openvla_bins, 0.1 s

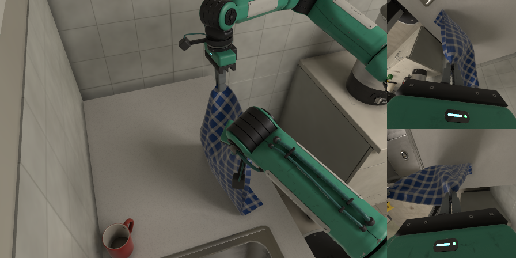R 78 -124 890, 8 76 65, -31 -60 74, 4. L 128 44 760, 11 19 98, -90 -41 18, 5. Camera 973, 1 -66 -75

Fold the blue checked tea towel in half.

135 123 125 129 134 122 1 134 124 125 137 127 117 9
